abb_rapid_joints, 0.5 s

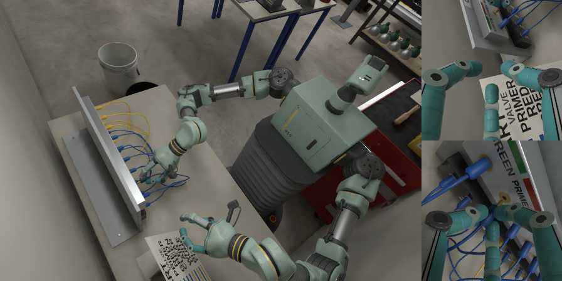R joints 61 33 -52 109 67 -109 147, 645 -177 196, 72 2 -69, 37 -85 36, 12, tips 0 -14 146, 11 6 144, -13 9 147. L joints 72 28 -41 87 111 -87 64, 631 51 328, 34 -76 -56, -88 -5 -47, 26, tips 0 21 147, 18 -11 147, -19 -10 147. Torso joints 361. Base. Camera 790 150 1018, -44 -35 -83, -81 55 20
T_ROB_R: MoveAbsJ [61.1,32.9,-52.2,108.6,67.0,-108.9,147.0], vmax, fine, tool0;
T_ROB_R: g_MoveTo 11.5;
T_ROB_R: Set_thumb [0.0,-13.6,145.9];
T_ROB_R: Set_index [10.6,5.9,144.4];
T_ROB_R: Set_middle [-13.0,8.7,146.8];
T_ROB_L: MoveAbsJ [72.0,28.0,-41.5,87.2,111.4,-87.3,63.7], vmax, fine, tool0;
T_ROB_L: g_MoveTo 26.0;
T_ROB_L: Set_thumb [0.0,20.9,146.6];
T_ROB_L: Set_index [17.9,-10.7,146.8];
T_ROB_L: Set_middle [-18.5,-10.4,146.6];
Set_torso [361.0];
Set_base [0.0,0.0,0.0];

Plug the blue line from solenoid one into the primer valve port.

T_ROB_R: MoveAbsJ [61.2,32.5,-52.0,106.7,66.0,-107.2,145.2], vmax, fine, tool0;
T_ROB_R: g_MoveTo 0.0;
T_ROB_R: Set_thumb [0.0,-11.1,144.9];
T_ROB_R: Set_index [10.9,6.0,144.5];
T_ROB_R: Set_middle [-10.4,5.3,145.3];
T_ROB_L: g_MoveTo 26.2;
T_ROB_L: Set_index [18.4,-10.6,147.1];
T_ROB_L: Set_middle [-19.1,-11.1,147.3];
Set_base [0.0,0.1,0.0];
